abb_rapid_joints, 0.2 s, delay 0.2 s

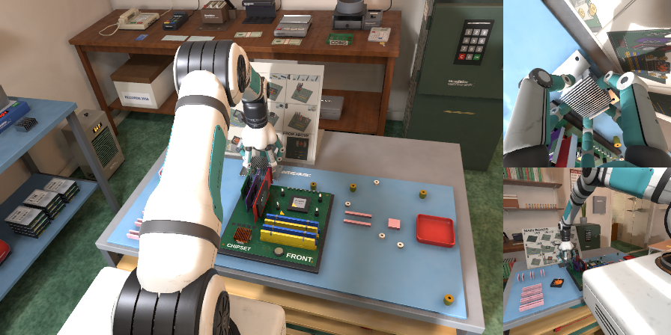R joints -9 59 70 0 51 105, 714 103 43, 0 0 -100, -11 -99 0, 61, tips 0 -43 145, 36 -12 146, 19 31 145, -20 31 145, -32 -10 146. Torso joints 751. Base. Camera -115 -197 792, 70 28 -65, 29 -95 -10
MoveAbsJ [-8.9,58.5,70.4,-0.1,51.2,105.0], vmax, fine, tool0;
g_MoveTo 61.1;
Set_thumb [0.0,-42.6,145.4];
Set_index [35.8,-11.6,145.5];
Set_middle [18.9,30.9,144.7];
Set_ring [-20.2,30.8,144.9];
Set_little [-32.2,-10.1,145.5];
Set_torso [751.3];
Set_base [0.0,0.0,0.0];

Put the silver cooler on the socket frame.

MoveAbsJ [-8.8,57.4,70.9,-0.1,51.6,105.0], vmax, fine, tool0;
g_MoveTo 46.1;
Set_thumb [0.0,-19.2,136.5];
Set_index [3.9,-1.6,129.5];
Set_middle [11.4,2.2,132.7];
Set_ring [-9.0,4.3,132.8];
Set_little [-1.8,-1.9,129.4];
